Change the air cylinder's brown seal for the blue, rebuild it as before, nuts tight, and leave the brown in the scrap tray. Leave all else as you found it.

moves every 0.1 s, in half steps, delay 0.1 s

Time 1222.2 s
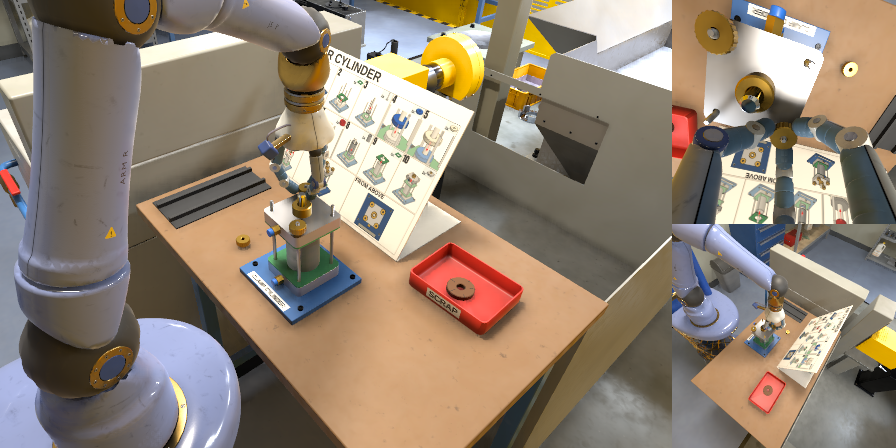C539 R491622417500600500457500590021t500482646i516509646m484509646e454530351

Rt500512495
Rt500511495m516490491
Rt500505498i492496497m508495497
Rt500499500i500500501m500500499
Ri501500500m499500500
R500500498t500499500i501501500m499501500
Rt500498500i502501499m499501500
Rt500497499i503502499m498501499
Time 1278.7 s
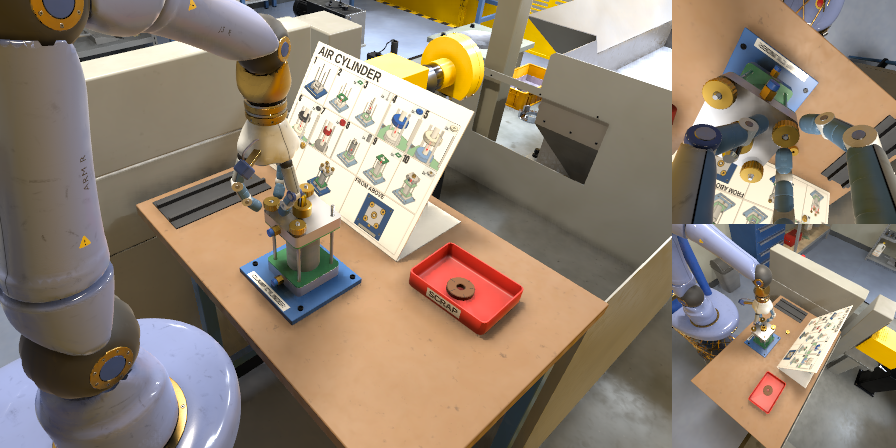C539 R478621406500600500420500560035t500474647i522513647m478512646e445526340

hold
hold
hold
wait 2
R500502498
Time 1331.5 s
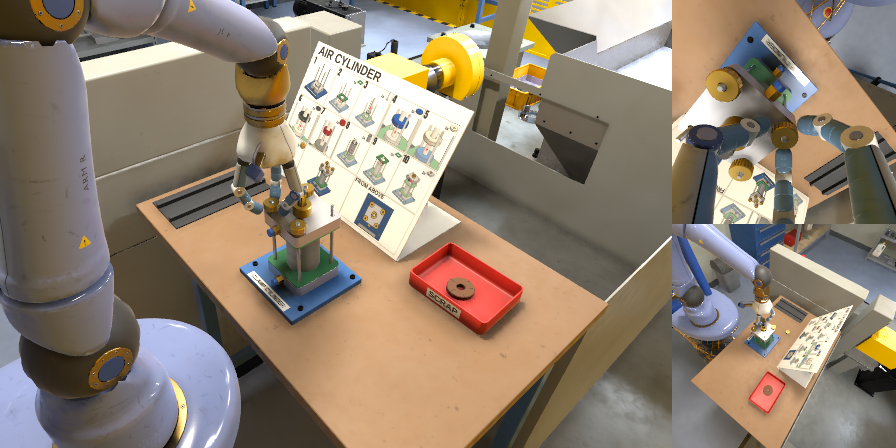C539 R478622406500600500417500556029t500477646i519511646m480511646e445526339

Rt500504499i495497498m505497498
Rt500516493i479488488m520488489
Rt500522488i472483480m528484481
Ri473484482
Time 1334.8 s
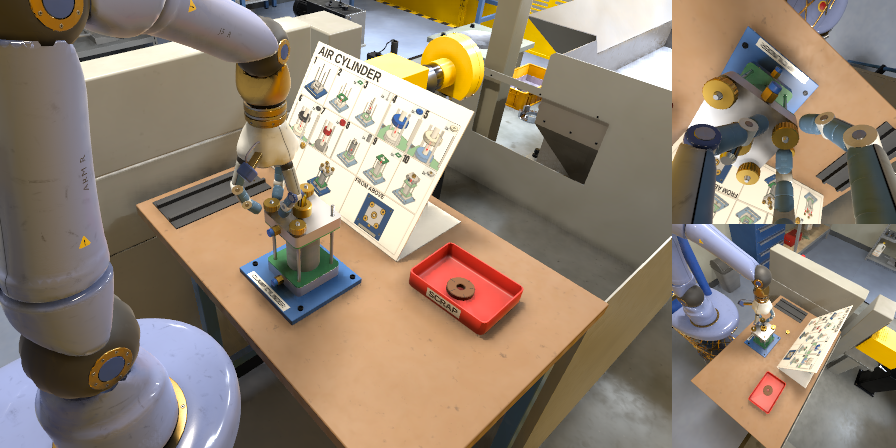C539 R478622406500600500419500559035t500475646i522513647m478513647e445526339

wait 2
Rm501500500
Rt500504500i496498500m504497500
hold
Rt500505500i496498500m504497500
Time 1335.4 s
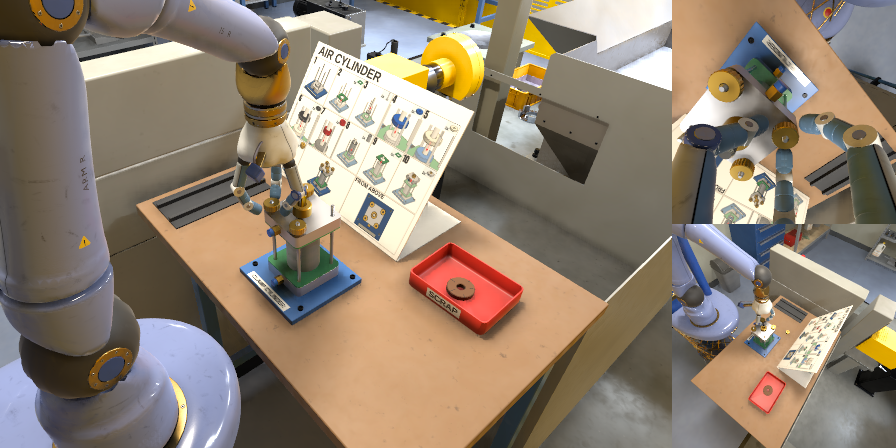C539 R478622406500600500417500556031t500476646i521512647m480512647e445526339

Rt500504499i494497498m506497498
R500500500t500516492i479488488m521488488
Rt500525485i468481476m532482476
R500500500500524500500t500522487i469483477
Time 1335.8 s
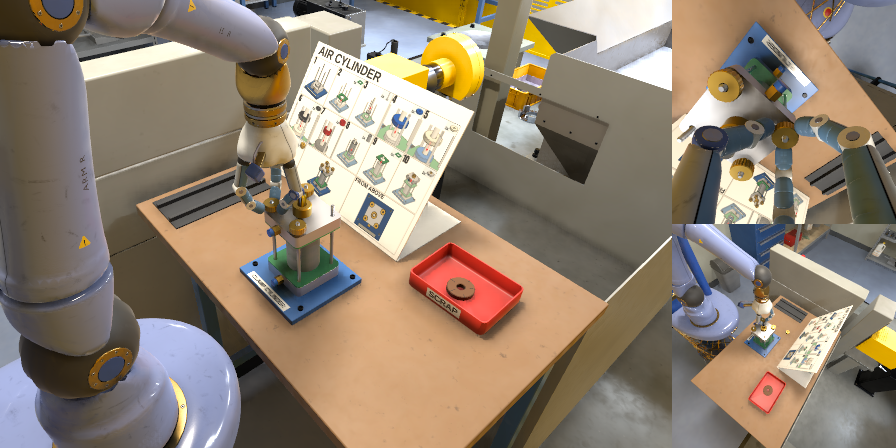C539 R478622406500600500418500557020t500483645i517509646m484508646e445526339

R500498500500562500500t500518490i473486482m526486482
R500498500500586500500t500519490i472486481m527485481
R500498500500594500500t500520489i471486480m528485480
R500498502500594500500i470486480
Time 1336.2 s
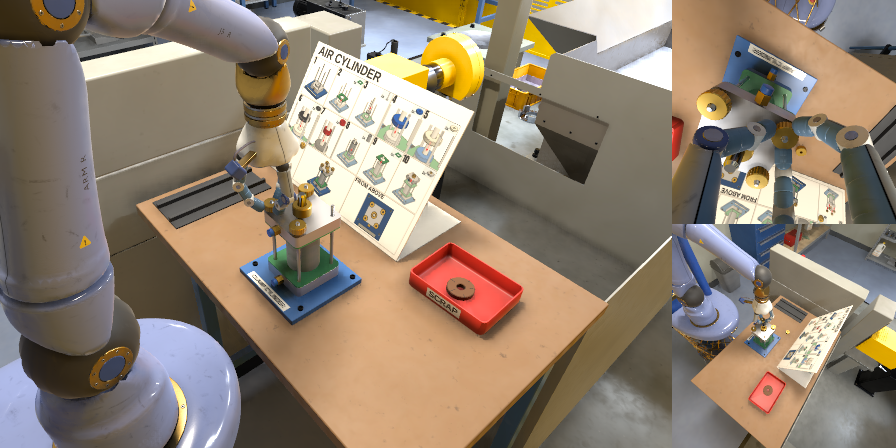C539 R478622406500600500454500589019t500483644i517508645m484508645e445526340

R500498502500590500500
R500496502500564500500
R500496502500528500500
hold
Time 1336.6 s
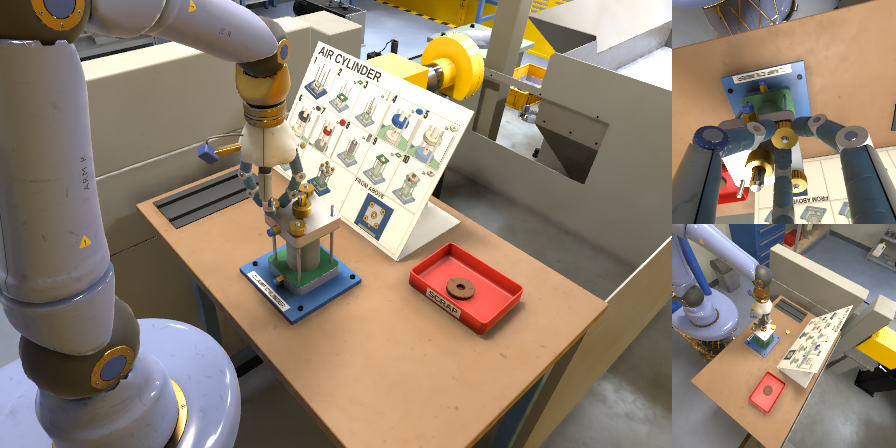C539 R478622406500600499507501600019t500483644i517508645m484508645e445526340

hold
Rt500514493i479490488m521490488
Rt500504498i493497497m507497497
Rt500499500i501500500m499500500
R500498502t500499500i501501500m499501500
Rt500499500i501501500m499501500
Rt500499499i501501499m499501499
Rt500498499i502501499m498502499
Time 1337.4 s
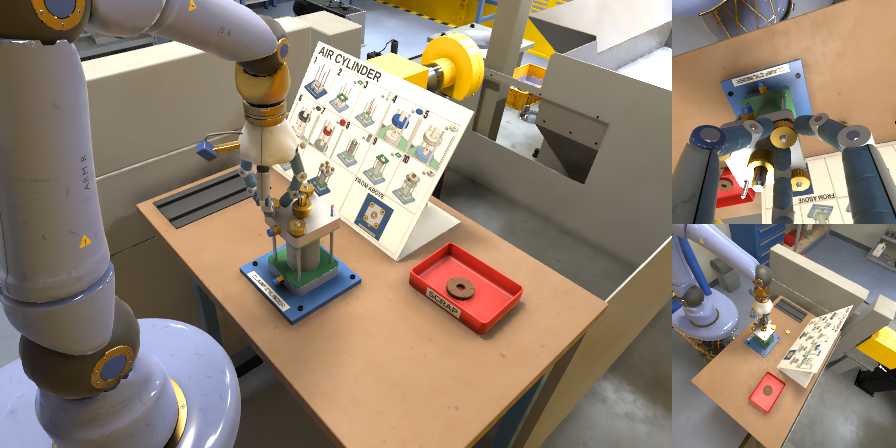C539 R478622406500600500508500600025t500479645i519509646m482509646e445526340

Ri502501500
R500500500500492500500m499501500
R500500500500458500500t500499501i501502501m498501501
R500500498500424500500t500498501i502502501m498502501
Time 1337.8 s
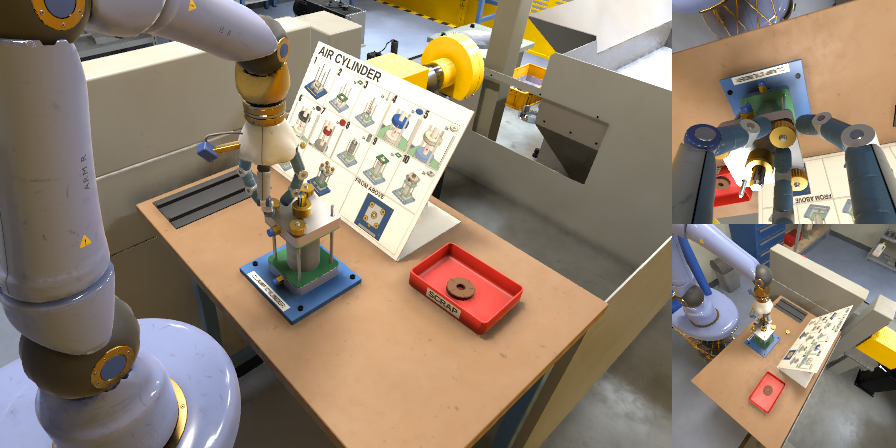C539 R478622406500600500494500600029t500477645i520510646m480510645e445526340

R500500498500410500500t500498502i502502501m498502501
R500500500500406500500t500498501
R500500500500408500500t500498501m499501501
R500500500500420500500i501501500
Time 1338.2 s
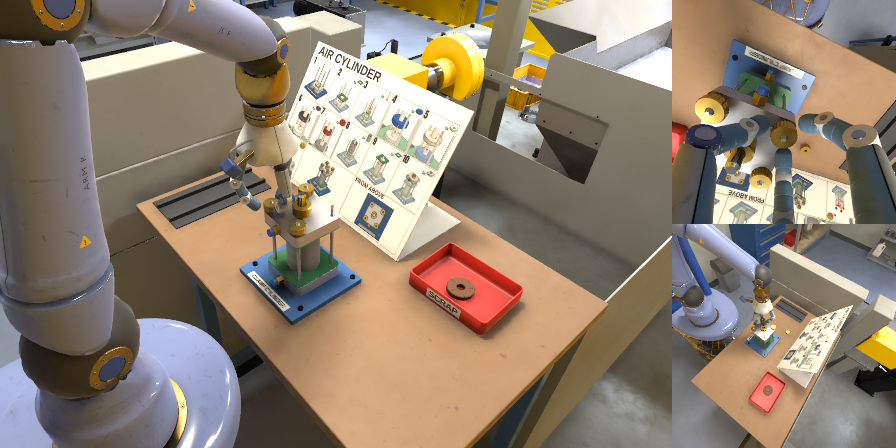C539 R478622406500600500431500573034t500475646i522512646m478512646e445526340

R500500500500452500500
Ri500501500
R500498500500498500500
hold
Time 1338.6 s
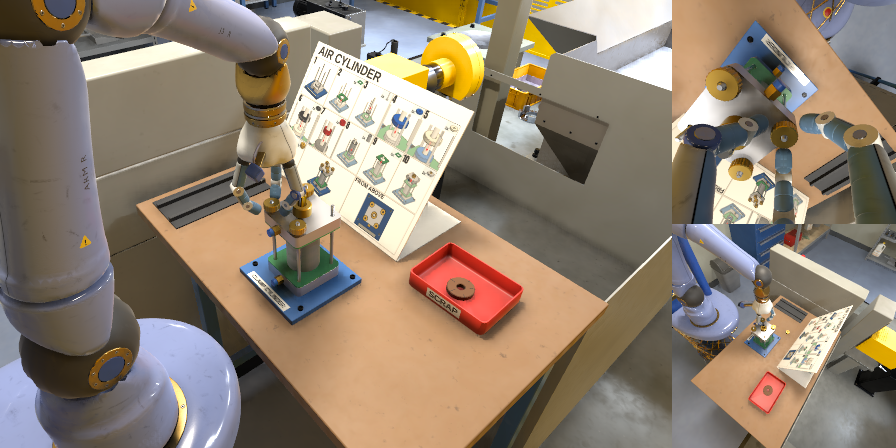C539 R478622406500600500417500556036t500474647i522513646m478512647e445526340

hold
Rt500503500i497498500m504498500
Rt500505500i496498500m505498500
Rt500505500i496498500m505497500
Rt500502500i498499500m501499500
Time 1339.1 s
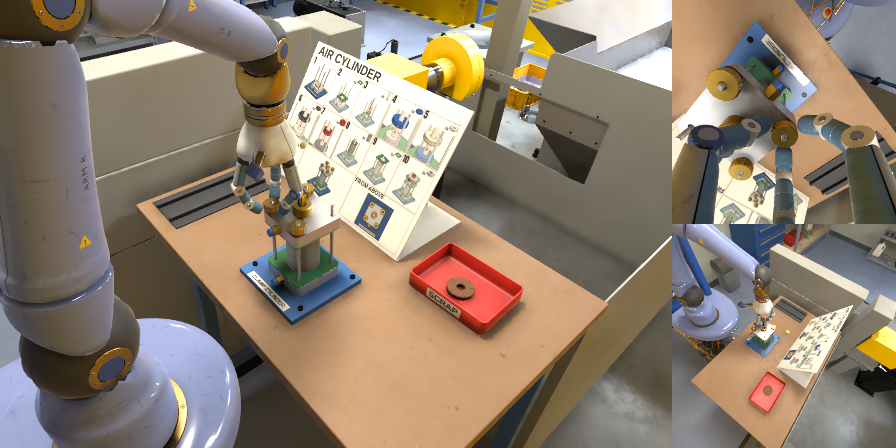C539 R478622406500600500417500556027t500479647i519511647m482511647e445526340

Rt500510496i487492494m513492493
Rt500520490i476486485m525486484
R500500500500508500500t500520490i476486485m525486484
R500500500500542500500t500518491m522487486
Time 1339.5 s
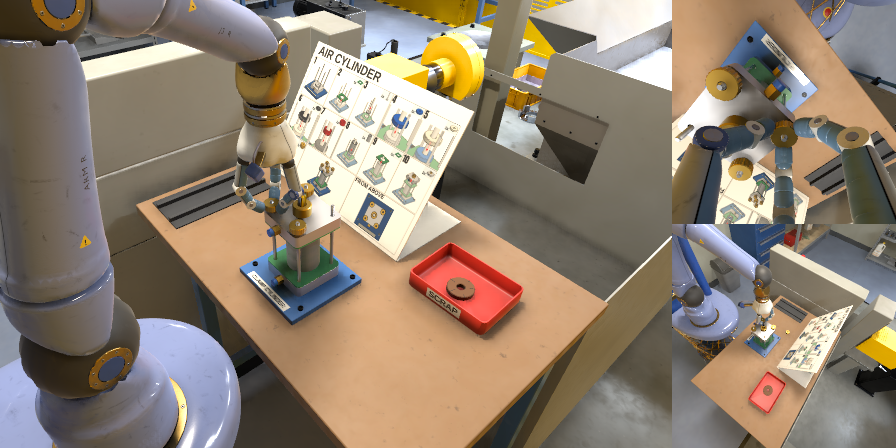C539 R478622406500600500419500558020t500482646i516510645m486508645e445526340

R500500498500576500500i478487486m521488487
R500498498500592500500t500517492i479487487m520488488
R500498500500594500500t500516492m520489488
R500498500500592500500i480488488m519489488
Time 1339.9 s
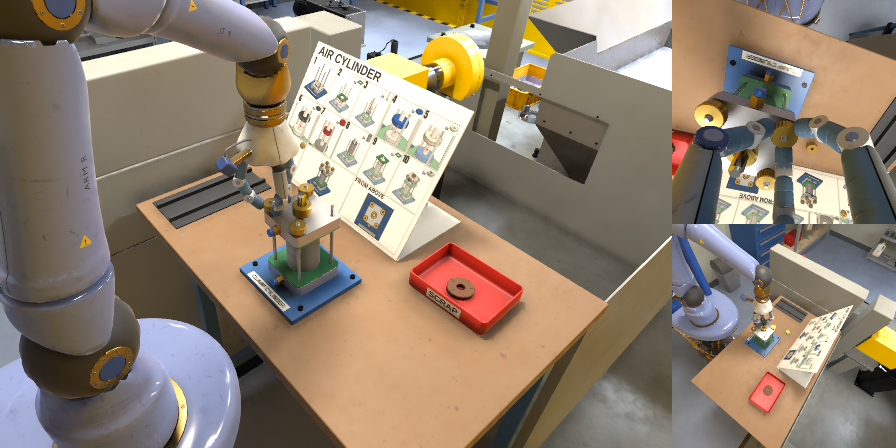C539 R478622406500600500470500595020t500482646i516510645m485508645e445526340

R498498498500580500500t500515493i481488489m518489489
R498498498500548500500m518490489
Ri482488490
Rt500514493m518490490
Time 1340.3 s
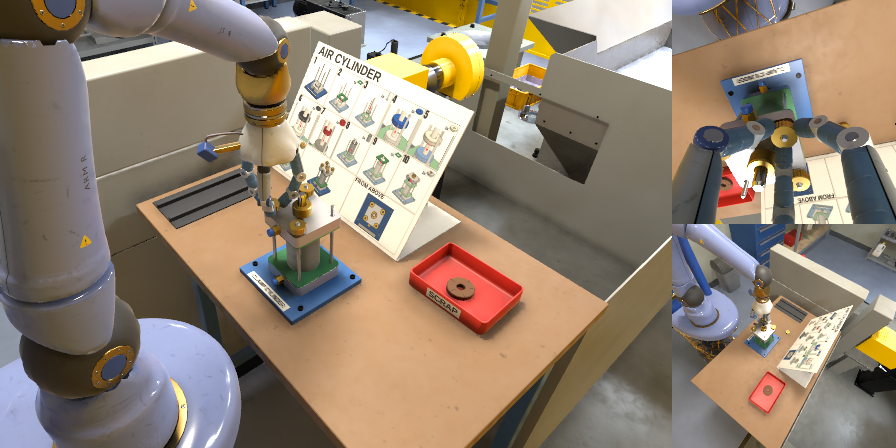C539 R478622406500600499508501600020t500482646i516510646m485508645e445526340

Ri483489490m517490490
Rt500510496i488492494m512493494
Rt500503499i496498498m504498498
Rt500499500i501500500m499500500
Rt500499500i501501500m499500500
R500500500t500498500i502501500m499501500
Rt500498499m499501499
Rt500496499i503501499m498502499
Rt500497500i502501500
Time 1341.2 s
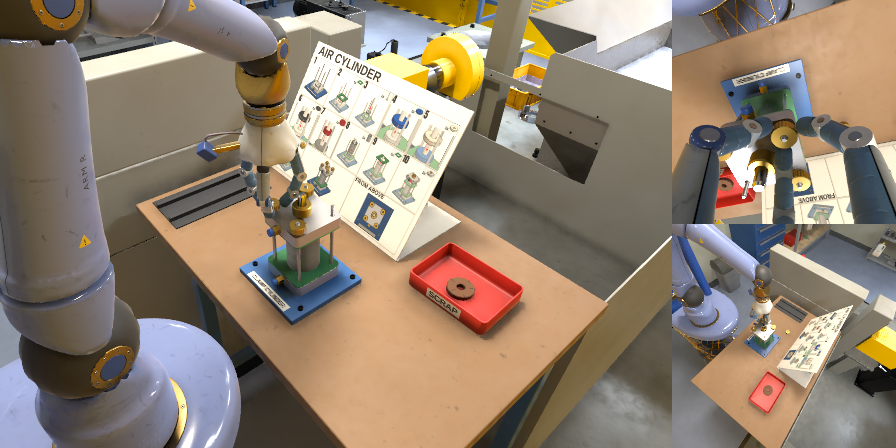C539 R478622406500600499508500600028t500478645i519512646m482510646e445526340

Ri502501500m497502500
Rt500499501i502501501m497501501
R500500500500492500500t500499501m497501501
R500500500500458500500
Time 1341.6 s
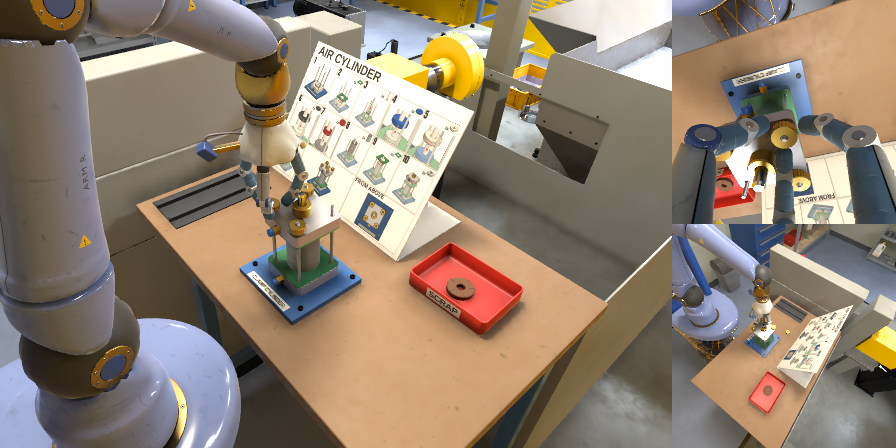C539 R478622406500600499505500600033t500475646i521513646m479512646e445526340

R500500500500424500500t500499500i501500500
R500498500500410500500i501500500
R500498500500406500500
R500500500500408500500
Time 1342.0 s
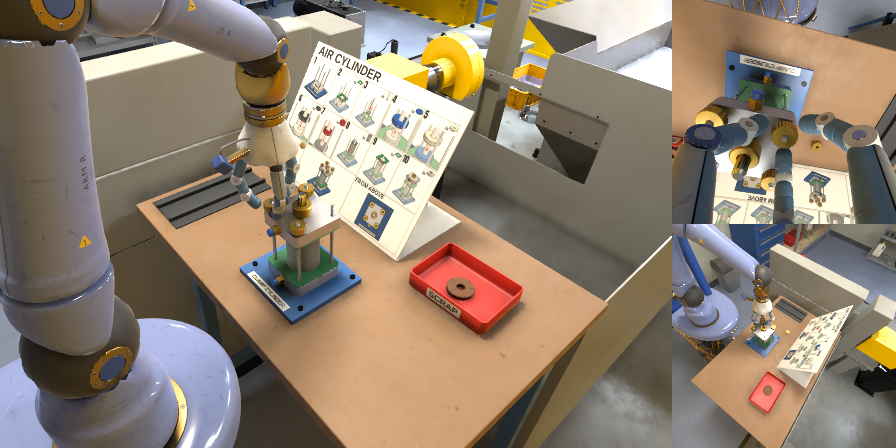C539 R478622406500600500445500583035t500474646i522513646m478512646e445526339

R500500500500420500500
R500500500500452500500
hold
hold
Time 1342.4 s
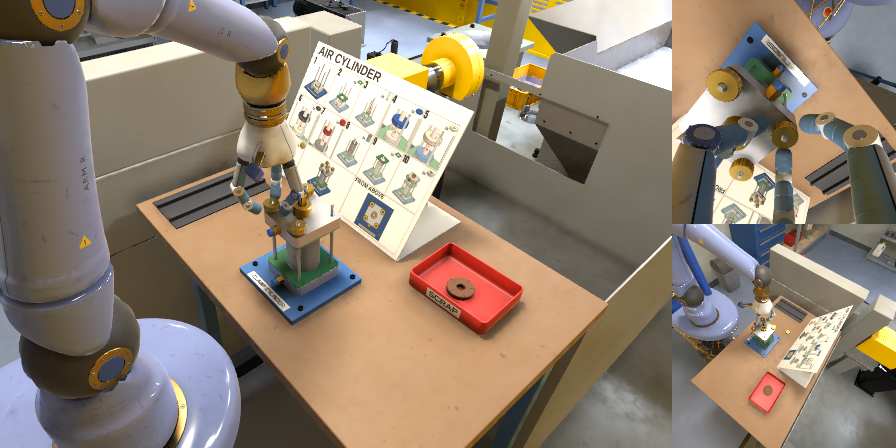C539 R478622406500600500417500556035t500474646i522513646m478512646e445526339

hold
Rt500505500i496498500m504498500
hold
Rt500505500i496498500m504498500
Rt500501500m502499500
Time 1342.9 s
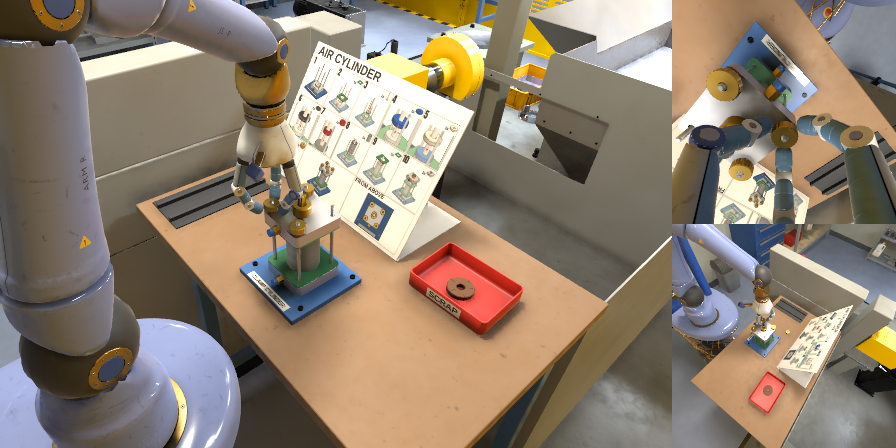C539 R478622406500600500418500557027t500479646i519511646m481511646e445526339

Rt500511495i486492493m514492493
Rt500520489i475485484m525486484
Rt500523487i472483480m528484480
R500498500t500522488i473485481m527484481
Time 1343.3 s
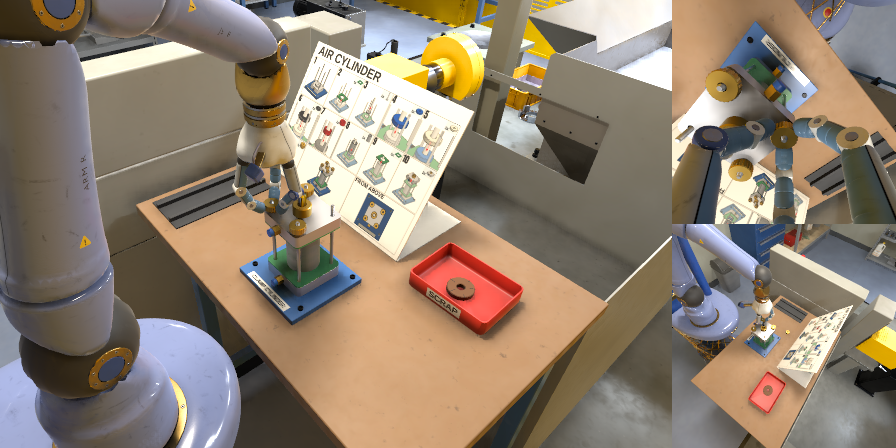C539 R478622406500600500418500557020t500482645i515509645m485510645e445526340

R500496500500524500500t500522488i473484481m527483481
R500496500500562500500
R500496500500586500500i473485481
R500496498500592500500
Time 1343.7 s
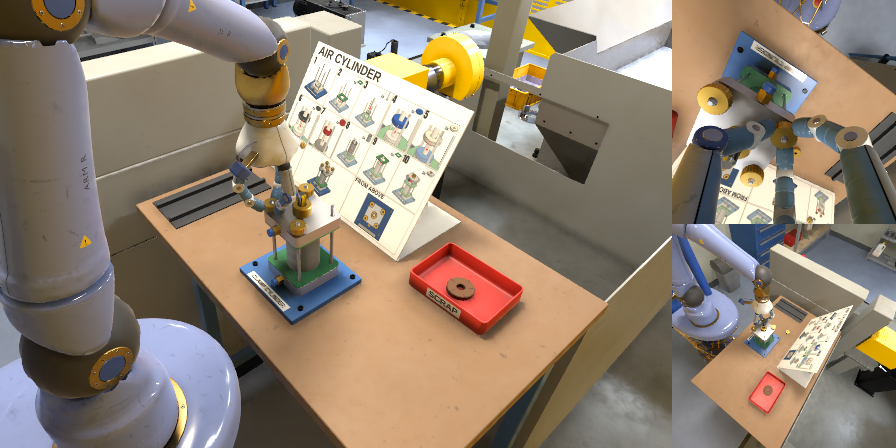C539 R478622406500600500446500584020t500482645i516508645m485510645e445526340

R500498498500592500500i473486482m525483482
R500498498500590500500
R500496498500566500500t500521489i474486482
R502496498500530500500
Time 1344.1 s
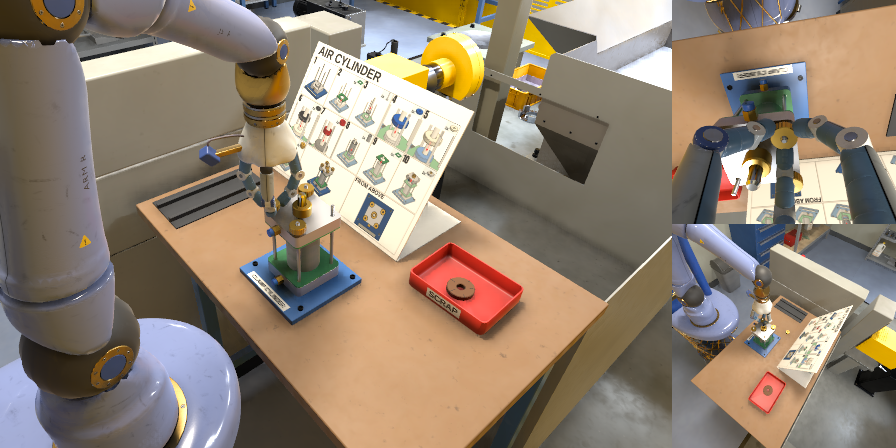C539 R478622406500600499505501600020t500482645i515509645m485510645e445526340

hold
Rt500520490i475486483m524483483
Rt500518491i476487485m522484485
Rt500509496i488494494m511492494
Rt500500499i499500500m501500500
Rt500499500i501500500m499500500
R500498500t500499500i501500500m499501500
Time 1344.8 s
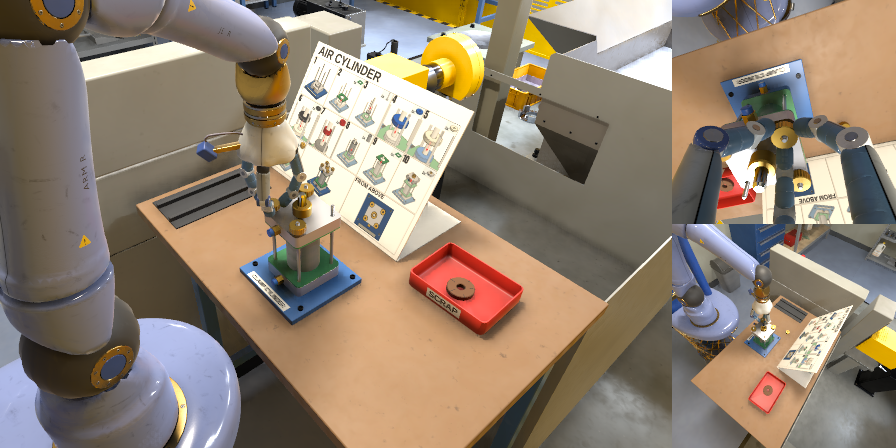C539 R478622406500600500508500600023t500481646i517510646m484511646e445526340

Rt500498500i501500499m499501499
R500500500t500497499i502501499m498501499
hold
Rt500499500
Rt500498501i502501501m497501501
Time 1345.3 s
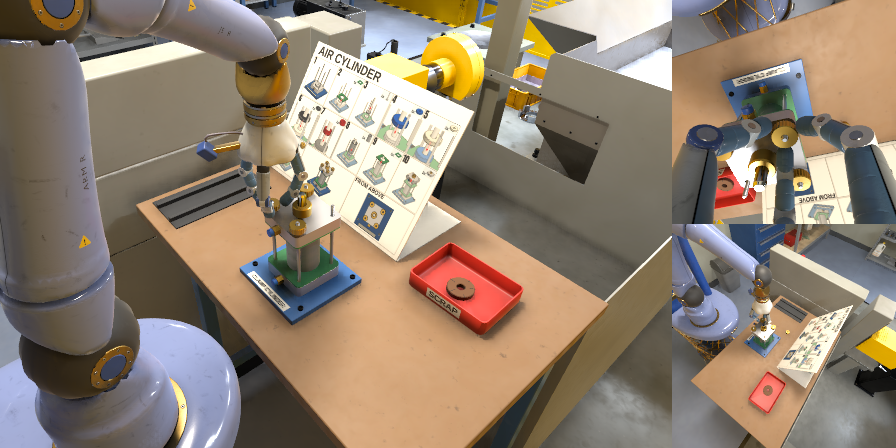C539 R478622406500600500508500600029t500477645i520511645m481512645e445526340

Rt500498501i502501501m497501501
R500500500500476500500t500497501i502501501
R500500498500438500500m498500501
R500500498500414500500i501501500
R500498500500406500500
